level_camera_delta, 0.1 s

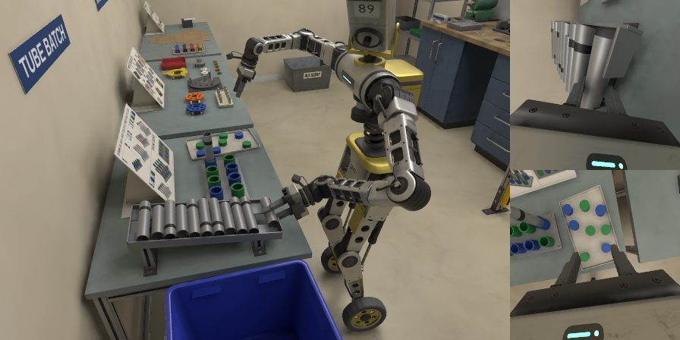R -103 598 1527, -41 91 -9, -20 0 98, 56. L 14 776 897, -91 37 -18, 37 93 8, 35. Base. Camera 1665, -2 55 83, 100 4 0

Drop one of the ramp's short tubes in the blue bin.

R500500500 L504483499501499499467 B500500500
